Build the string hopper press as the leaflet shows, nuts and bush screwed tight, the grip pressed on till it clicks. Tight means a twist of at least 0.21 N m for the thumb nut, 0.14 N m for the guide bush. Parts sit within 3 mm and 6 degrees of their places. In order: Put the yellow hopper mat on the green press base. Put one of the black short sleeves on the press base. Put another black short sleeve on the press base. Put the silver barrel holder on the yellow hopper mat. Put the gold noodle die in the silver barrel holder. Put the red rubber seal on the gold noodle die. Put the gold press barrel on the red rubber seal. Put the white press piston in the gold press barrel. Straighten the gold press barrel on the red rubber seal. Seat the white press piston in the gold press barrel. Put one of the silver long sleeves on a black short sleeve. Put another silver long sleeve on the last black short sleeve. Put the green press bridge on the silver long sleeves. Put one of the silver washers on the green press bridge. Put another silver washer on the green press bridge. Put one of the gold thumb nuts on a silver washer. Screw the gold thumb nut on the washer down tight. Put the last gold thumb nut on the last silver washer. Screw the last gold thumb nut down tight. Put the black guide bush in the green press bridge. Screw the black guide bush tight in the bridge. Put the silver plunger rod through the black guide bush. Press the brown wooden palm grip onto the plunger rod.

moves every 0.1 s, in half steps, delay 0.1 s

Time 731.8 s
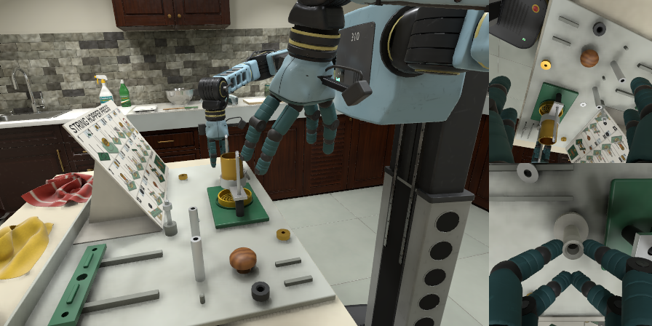C520 R477573458502600501521501402015t519487631i519518631m481507630r481495631e516504524 L518531351484596522418499443112t518566631i519434631m481434631r481566631e587494298

Rm500486493r500514492
hold
R501490504
R502472506
R502446506
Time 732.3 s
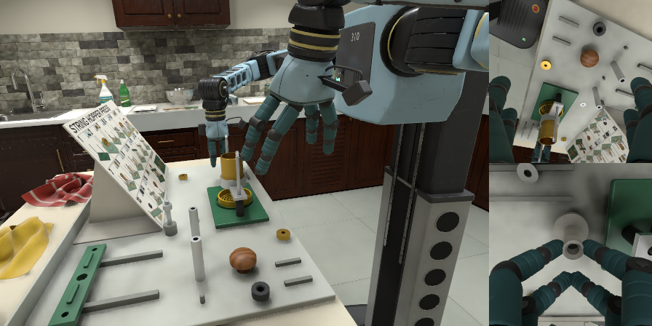C520 R477572458502600501521501402014t519487631i519518631m481506630r481495630e516504524 L518531351484596522418499443112t518566631i519434631m481434631r481566631e587494298

R501418504
R501400504
R502394506
R503392503
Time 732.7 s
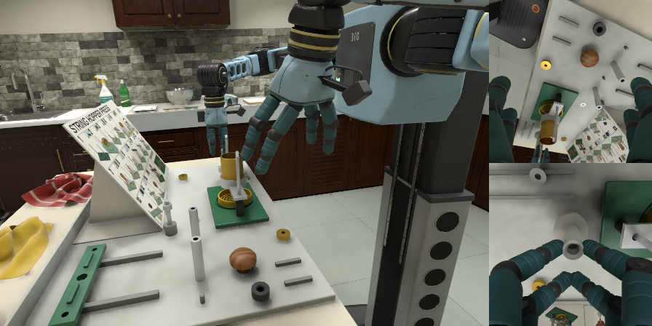C520 R477561459502600501521500402014t519487631i519518631m481506630r481495630e516500525 L518531351484596522418499443112t518566631i519434631m481434631r481566631e587494298

R502392501
R505392495e493454490
R505390488
R507392481
